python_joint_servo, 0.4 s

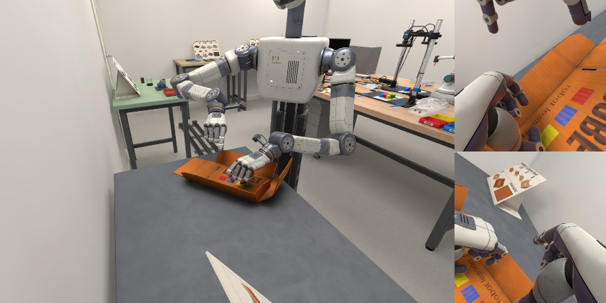R joints 61 46 -76 115 18 -45 59, 586 -71 976, 42 23 -88, 77 43 47, 71, tips 16 -11 123, 15 106 124, 6 43 74, -10 40 66, -21 39 60. L joints 21 12 -35 98 8 -42 15, 613 6 869, 45 -22 -87, -77 40 -50, 20, tips 17 -23 107, 17 -72 107, 6 -44 74, -10 -40 66, -22 -39 60. Torso joints 711. Camera 1233 313 1367, -77 -43 -47, -48 88 -1
right.servo_j([1.059, 0.809, -1.318, 2.012, 0.315, -0.781, 1.025])
right.gripper.move(0.071)
right.move_thumb(0.016, -0.011, 0.123)
right.move_index(0.015, 0.106, 0.124)
right.move_middle(0.006, 0.043, 0.074)
right.move_ring(-0.010, 0.040, 0.066)
right.move_little(-0.021, 0.039, 0.060)
left.servo_j([0.367, 0.217, -0.608, 1.706, 0.144, -0.734, 0.259])
left.gripper.move(0.020)
left.move_thumb(0.017, -0.023, 0.107)
left.move_index(0.017, -0.072, 0.107)
left.move_middle(0.006, -0.044, 0.074)
left.move_ring(-0.010, -0.040, 0.066)
left.move_little(-0.022, -0.039, 0.060)
torso.move(0.711)

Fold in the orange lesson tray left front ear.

right.servo_j([1.219, 0.767, -1.403, 1.670, 0.584, -0.532, 0.827])
right.gripper.move(0.072)
right.move_thumb(0.015, -0.012, 0.123)
left.servo_j([0.331, 0.208, -0.605, 1.652, 0.114, -0.641, 0.265])
left.gripper.move(0.032)
left.move_thumb(0.023, -0.009, 0.107)
left.move_index(0.016, -0.072, 0.107)
left.move_little(-0.021, -0.039, 0.060)
